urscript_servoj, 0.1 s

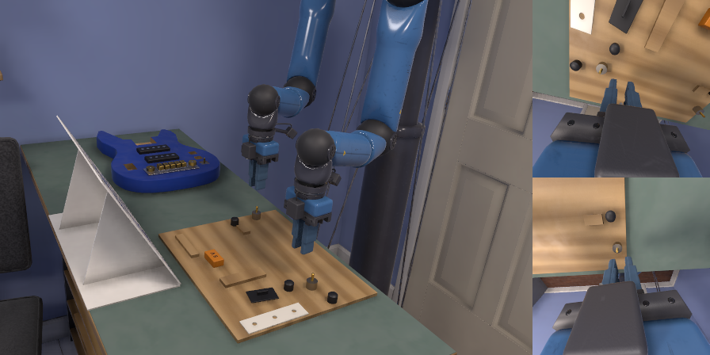R joints -49 15 90 0 -105 32, 372 124 109, 0 0 -100, 30 -95 0, 15. L joints 35 0 106 1 -107 -17, 369 414 92, 1 -1 -100, 31 -95 2, 18. Torso joints 819. Base. Camera 812 1263 652, -35 -85 -40, -94 35 7
servoj([-0.8623, 0.2677, 1.5684, -0.0053, -1.8352, 0.5551]) # right
rq_move(213) # right
servoj([0.6091, -0.0026, 1.8584, 0.0147, -1.8591, -0.2940]) # left
rq_move(207) # left
set_torso([0.819])
set_base([0.000, 0.000, 0.0000])

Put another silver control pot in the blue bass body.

servoj([-0.8729, 0.2818, 1.5486, 0.0010, -1.8267, 0.5621]) # right
rq_move(212) # right
servoj([0.6858, 0.0221, 1.7659, 0.0039, -1.7873, -0.3740]) # left
set_base([0.000, 0.000, -0.0002])
